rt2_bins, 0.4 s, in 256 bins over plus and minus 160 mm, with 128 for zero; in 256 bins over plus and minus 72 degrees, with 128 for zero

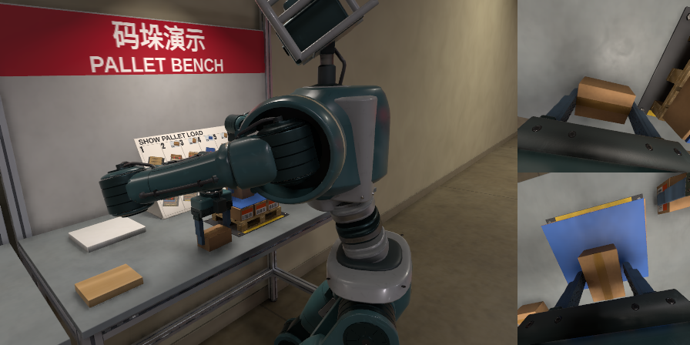R 357 -235 106, 0 0 -100, 41 91 0, 67. L 345 -24 29, 0 0 -100, -37 -93 0, 83. Base. Camera -110 750 444, 36 -90 -26, -93 -36 -4

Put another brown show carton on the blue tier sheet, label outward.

0 128 128 134 128 128 128 109 128 128 135 128 128 128 78 128 128 128
